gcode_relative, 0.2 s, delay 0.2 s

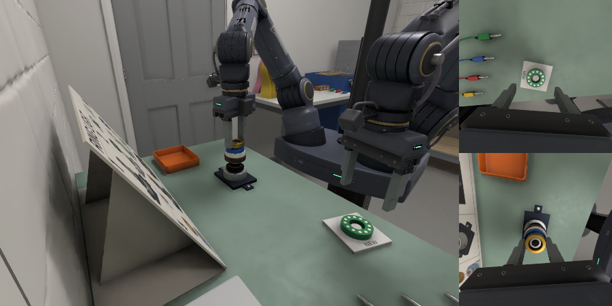R 464 -117 995, -1 1 -100, -100 -7 1, 41. L 442 203 983, -1 0 -100, -35 -94 0, 79. Base. Camera 875 302 1223, -62 -67 -41, -73 68 0

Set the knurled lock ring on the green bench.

T1 G91 G1 X-0.3 Y0.2 Z0.2 A-0.1 B-0.1 C17.0 S36.4
